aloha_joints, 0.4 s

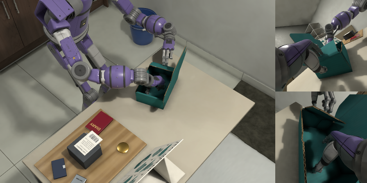R joints 80 25 -62 71 78 -57 -37, 579 -39 813, 2 1 -100, 37 93 2, 71, tips 14 -14 122, 15 101 125, 6 43 74, -10 40 66. L joints 40 22 -5 91 94 -58 -69, 541 103 883, 36 -60 -71, -37 61 -70, 51, tips 15 -14 125, 23 -80 126, 6 -79 125, -10 -40 66. Torso joints 426. Base. Camera 1220 -1008 2246, -39 49 -78, 80 60 -3
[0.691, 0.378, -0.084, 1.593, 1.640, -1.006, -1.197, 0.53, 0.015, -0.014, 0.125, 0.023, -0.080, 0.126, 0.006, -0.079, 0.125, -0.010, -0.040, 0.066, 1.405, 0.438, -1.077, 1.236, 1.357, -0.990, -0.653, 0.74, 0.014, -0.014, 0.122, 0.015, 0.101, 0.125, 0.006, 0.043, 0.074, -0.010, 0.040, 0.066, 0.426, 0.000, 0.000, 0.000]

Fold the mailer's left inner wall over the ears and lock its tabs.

[0.887, 0.416, -0.270, 1.497, 1.517, -1.150, -1.086, 0.45, 0.016, -0.021, 0.124, 0.024, -0.076, 0.125, 0.006, -0.076, 0.125, -0.010, -0.040, 0.066, 1.390, 0.428, -1.085, 1.205, 1.362, -0.985, -0.685, 0.58, 0.013, -0.005, 0.124, 0.017, 0.089, 0.128, 0.006, 0.044, 0.074, -0.010, 0.040, 0.066, 0.425, 0.000, 0.000, 0.000]
